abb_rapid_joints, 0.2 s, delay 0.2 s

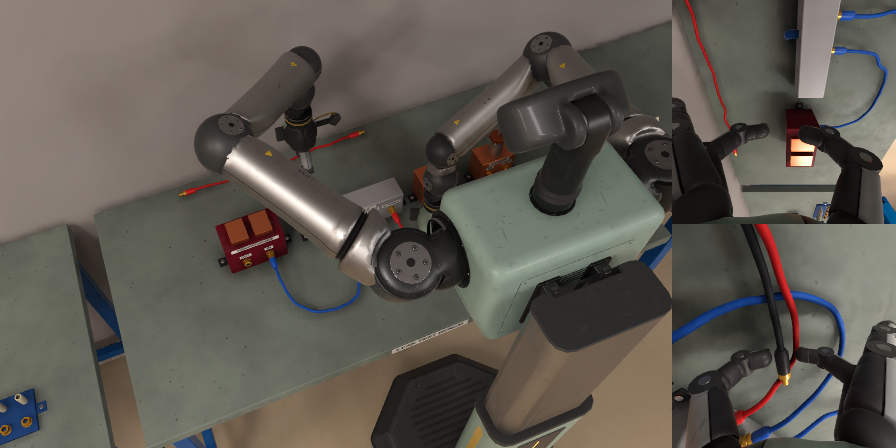R joints 88 6 -120 110 -55 -5 33, 331 23 23, -14 9 -99, -91 38 16, 24, tips 0 -22 129, 23 99 133, 0 20 131, -23 102 129. L joints 115 40 -120 99 -75 15 142, 549 266 222, 0 3 -100, -100 6 0, 30, tips 0 25 129, 23 -103 129, 0 -23 131, -23 -103 129. Torso joints 839. Base. Camera -351 479 1372, 52 -16 -84, -36 -93 -4
T_ROB_R: MoveAbsJ [88.4,6.4,-120.5,109.7,-54.7,-4.8,32.6], vmax, fine, tool0;
T_ROB_R: g_MoveTo 23.9;
T_ROB_R: Set_thumb [0.0,-21.9,129.0];
T_ROB_R: Set_index [23.0,98.5,132.8];
T_ROB_R: Set_middle [0.0,19.7,131.1];
T_ROB_R: Set_ring [-23.0,102.5,129.3];
T_ROB_L: MoveAbsJ [114.9,39.9,-120.2,99.0,-75.1,15.2,142.4], vmax, fine, tool0;
T_ROB_L: g_MoveTo 29.8;
T_ROB_L: Set_thumb [0.0,24.5,129.1];
T_ROB_L: Set_index [23.0,-102.8,128.9];
T_ROB_L: Set_middle [0.0,-23.0,130.6];
T_ROB_L: Set_ring [-23.0,-102.7,128.9];
Set_torso [839.2];
Set_base [0.0,0.0,0.0];

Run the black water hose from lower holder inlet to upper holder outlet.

T_ROB_R: g_MoveTo 12.1;
T_ROB_R: Set_thumb [0.0,-16.1,129.0];
T_ROB_R: Set_index [23.0,101.9,129.4];
T_ROB_R: Set_middle [0.0,12.5,131.1];
T_ROB_R: Set_ring [-23.0,102.1,130.3];
T_ROB_L: g_MoveTo 29.9;
T_ROB_L: Set_thumb [0.0,25.0,129.2];
T_ROB_L: Set_index [23.0,-103.1,128.7];
T_ROB_L: Set_middle [0.0,-23.1,130.5];
T_ROB_L: Set_ring [-23.0,-102.3,129.3];
Set_base [0.2,0.0,0.0];
